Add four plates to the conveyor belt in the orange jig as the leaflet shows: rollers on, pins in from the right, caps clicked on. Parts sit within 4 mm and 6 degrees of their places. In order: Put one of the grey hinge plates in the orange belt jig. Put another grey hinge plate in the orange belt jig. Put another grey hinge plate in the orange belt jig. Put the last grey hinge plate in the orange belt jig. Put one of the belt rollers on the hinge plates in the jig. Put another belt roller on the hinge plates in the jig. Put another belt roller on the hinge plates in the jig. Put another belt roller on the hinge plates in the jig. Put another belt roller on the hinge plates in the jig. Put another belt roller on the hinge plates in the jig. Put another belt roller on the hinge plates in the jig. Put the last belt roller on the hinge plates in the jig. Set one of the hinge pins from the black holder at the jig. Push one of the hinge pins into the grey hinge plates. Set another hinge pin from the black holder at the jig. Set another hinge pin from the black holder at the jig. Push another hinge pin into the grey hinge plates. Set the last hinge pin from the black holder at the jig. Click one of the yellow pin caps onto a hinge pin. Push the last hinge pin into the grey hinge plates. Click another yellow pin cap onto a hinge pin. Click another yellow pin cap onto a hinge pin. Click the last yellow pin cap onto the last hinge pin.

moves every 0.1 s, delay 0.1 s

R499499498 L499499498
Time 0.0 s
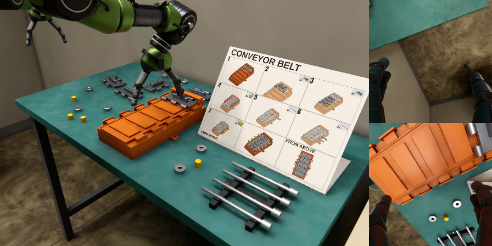C530 R479598461499600500592501540126t500425646i512574647m488574647e441517405 L349589589500600500408500460126t500575645i512426647m488426647e356530509

R498502501501502499500
R497508506502505498500
R490512510505508497500
R482512510509511495500
R473511507513513493500
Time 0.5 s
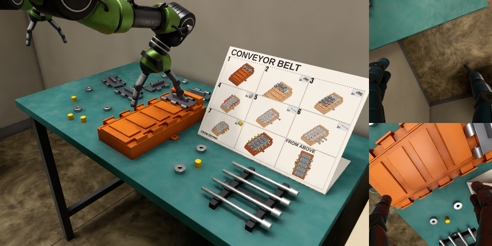C530 R479600463501600501593498536126t500425646i512574647m488574647e441518405 L349589589500600500408500460126t500575645i512426647m488426647e356530509

R466505501517514491500
R461499495520513490500
R459494491521513490500
R459492490521512490500 L500498499
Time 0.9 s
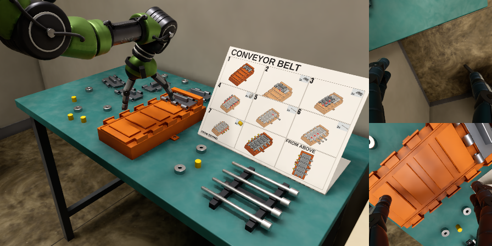C530 R470603465512598517597485520126t500425646i512574647m488574647e427535391 L349589589500600500408500460126t500575645i512426647m488426647e356531509

R463492490519511491500
R471494492516509492500
R478495493512507494500
R485497494508505496500
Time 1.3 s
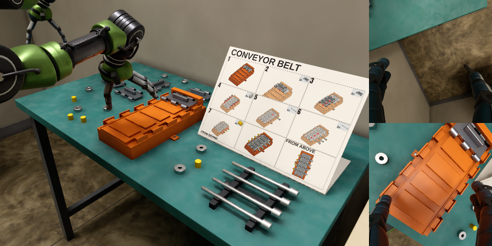C530 R458601463525590534596472504126t500425646i512574647m488574647e411546374 L349589589500600500408500460126t500575645i512426647m488426647e356530510

R489498495505503497500
R493499497504502498500
R495499498
hold
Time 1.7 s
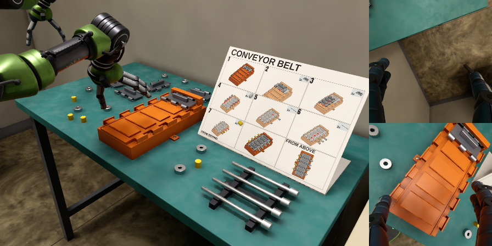C530 R454600462531587540595468497126t500425646i512574647m488574647e406548367 L349589589500600500408500460126t500575645i512426647m488426647e356530510

hold
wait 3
R500499498
R499499497
hold
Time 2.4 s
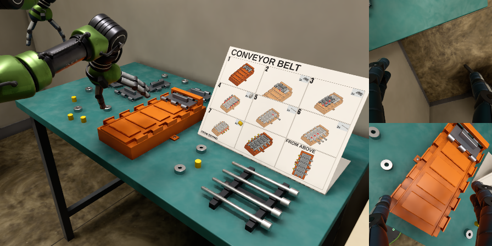C530 R453600462531586541595468496126t500425646i512574647m488574647e405549366 L349589589500600500408500460126t500575645i512426647m488426647e356530510

hold
hold
hold
B504500503
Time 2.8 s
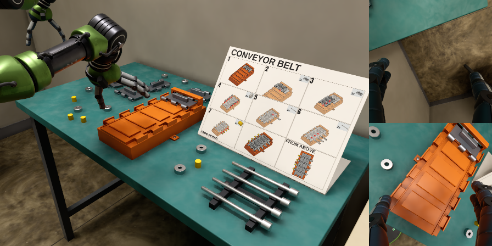C530 R453600462531586541595468496126t500425646i512574647m488574647e405549366 L349589589500600500408500460126t500575645i512426647m488426647e356530510

B511501508
B519501514
B527502519
B534503524
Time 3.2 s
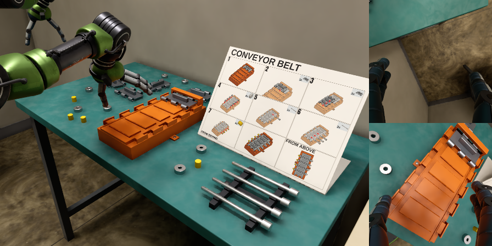C530 R455599467530586542595467499126t500425646i512574647m488574647e409549369 L348588591500600500410500457126t500575645i512426647m488426647e358530512

B540504529
B546504534
B551504537
R500499499 B553505539
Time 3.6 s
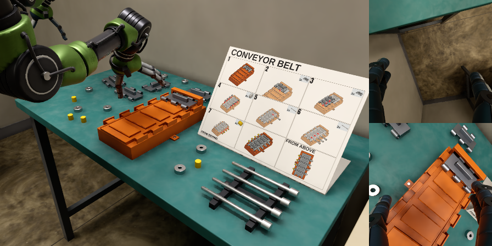C530 R465600486526586544594468508126t500425646i512574647m488574647e426549383 L346589599500600500414500449126t500575645i512426647m488426647e362530520

B555506540
B556506541
B556505541
B554505540
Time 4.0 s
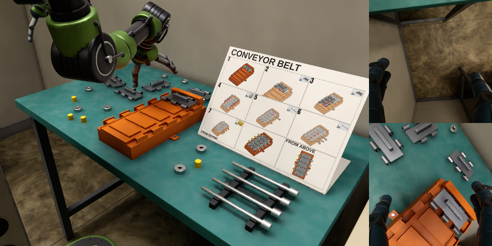C530 R474600511520586547593468519126t500425646i512574647m488574647e448549404 L342589609500600500421500438126t500575645i512426647m488426647e367530533

B552505538
B548504535
B542504531
B536503526
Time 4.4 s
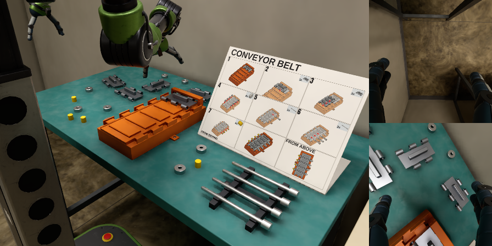C530 R479600535515586549590468530126t500425646i512574647m488574647e466549426 L337589618500600500429500430126t500575645i512426647m488426647e371530544

B530502521
B522502516
B514501511
hold
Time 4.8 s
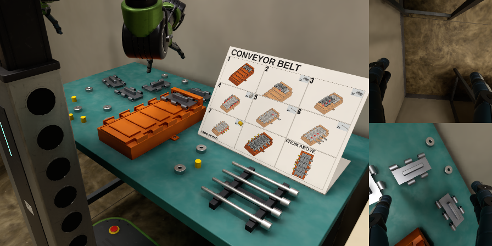C530 R481600548512586550588468535126t500425646i512574647m488574647e475549440 L334589622500600500433500426126t500575645i512426647m488426647e372530552

hold
hold
hold
hold
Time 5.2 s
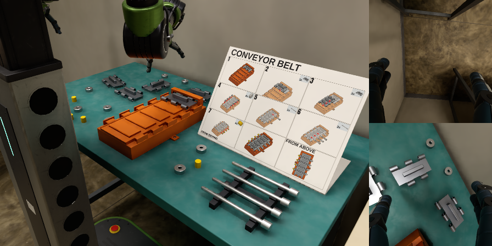C530 R480599548512586550588468535126t500425646i512574647m488574647e476549441 L333588621500600500433500425126t500575645i512426647m488426647e372530552

hold
R499501499500495498500t500502501i500499501m500499501
R495501497501488495500t500507503i500494502m500494502
R490502495502476491500t500505500i500495500m500495500
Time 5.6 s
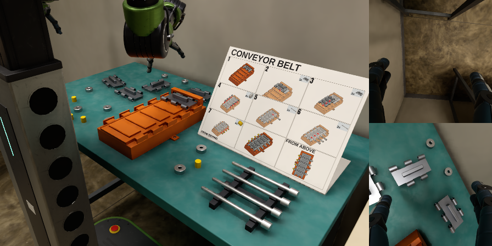C530 R480600549511586550586467538126t500426646i512574647m488574647e476549442 L333589622500600500433500426126t500575645i512426647m488426647e373530553

R485503494503465487500t500507499i500492499m500492499
R482505495504456484500t500502500i500499500m500499500
R481506495504450482500t500513503i500491502m500491502
R480507496503448482500t500503499i500497499m500497499
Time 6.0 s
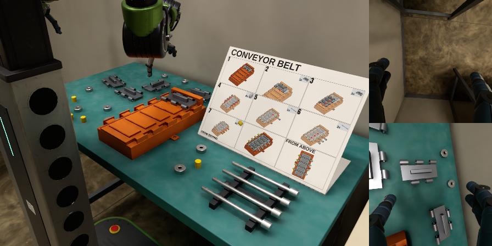C530 R476601548503583556560454565117t500433647i512567647m488567647e475549442 L333589622500600500433500425126t500575645i512426647m488426647e373530552

R479507495503447481500t500507498i500493499m500493499
R479506495503447481500t500504497i500494498m500494498
R478506495503446481500t500508499i500491499m500491499
R478505495502446481500t500502500i500499500m500499500
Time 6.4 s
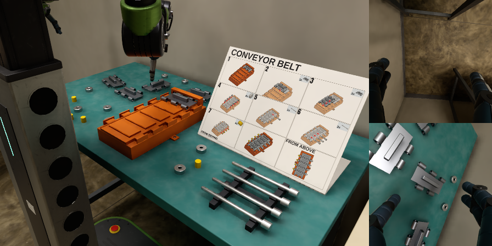C530 R469603547486582556503444583099t500442646i512558647m488558647e474548443 L333589622500600500433500426126t500575645i512426647m488426647e373530553

R477505495502446481500t500511501i500492501m500492501
R477505495502447481500t500503500i500497500m500497500 L500499498
R477505496502447481500t500510500i500489500m500489500
R478504496502447481500t500509499i500490499m500490499
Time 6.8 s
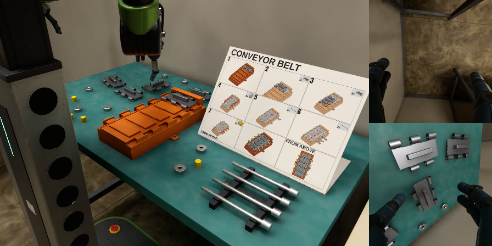C530 R461605546473585545444448565085t500449646i512551647m488551647e472548445 L333589622500600500433500425126t500575645i512426647m488426647e373530552

R478505497501446481500t500510500i500489500m500489500
R478505497501446481500i500494500m500494500
R478505497500446480500t500509499i500493500m500493500
R478505498499447480500t500503500i500497500m500497500
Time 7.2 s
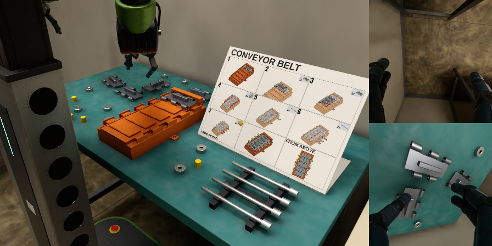C530 R453607546469591528409463518065t500459646i512541647m488541647e470547447 L333589622500600500433500425126t500575645i512426647m488426647e373530552

R478505499498448480500t500508500i500492500m500492500
R480505501496449480500t500505500i500488500m500488500
R482505501494451480500t500509500i500488500m500488500
R486504501493459482500t500511500i500488500m500488500
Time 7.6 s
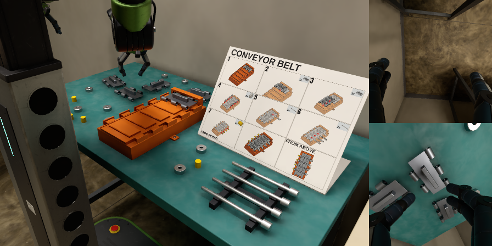C530 R446609546480597509409484463048t500467646i512532647m488532647e466546450 L333589622500600500433500425126t500575645i512426647m488426647e373530552

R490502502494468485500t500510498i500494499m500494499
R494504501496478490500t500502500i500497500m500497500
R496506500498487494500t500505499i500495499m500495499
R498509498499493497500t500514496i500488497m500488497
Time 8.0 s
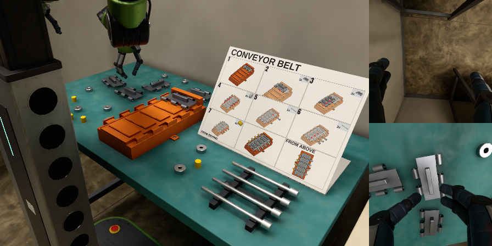C530 R443611546495600497425494434031t500476645i512524647m488524647e463545454 L333589622500600500433500425126t500575645i512426647m488426647e373530552

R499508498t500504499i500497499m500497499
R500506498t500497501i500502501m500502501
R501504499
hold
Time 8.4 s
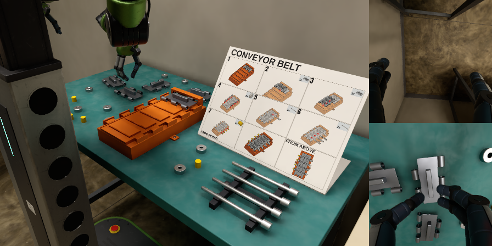C530 R443614546496600497428495431023t500480644i512520646m488520646e462544455 L333589622500600500433500425126t500575645i512426647m488426647e373530552

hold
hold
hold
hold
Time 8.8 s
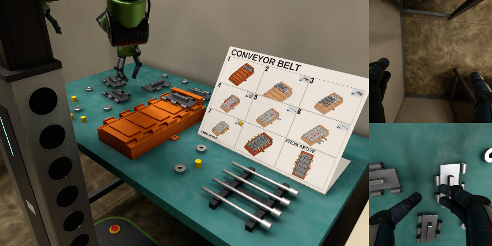C530 R443614546496600497428495431027t500477645i512521647m488521647e462544455 L333589622500600500433500425126t500575645i512426647m488426647e373530552

hold
R495497494502500501500
R489496490504500502500
R479493485
R470491483502501501500
